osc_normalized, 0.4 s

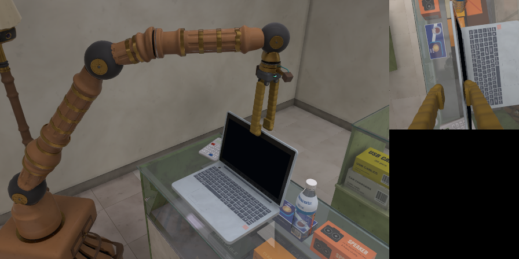R 970 110 255, -2 -2 -100, -70 -71 3, 41. Camera 904 -937 873, -14 84 -52, 99 16 -1

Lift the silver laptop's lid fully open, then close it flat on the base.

[0.166, 0.169, -0.075, -0.144, 0.122, -0.003, 0.43]
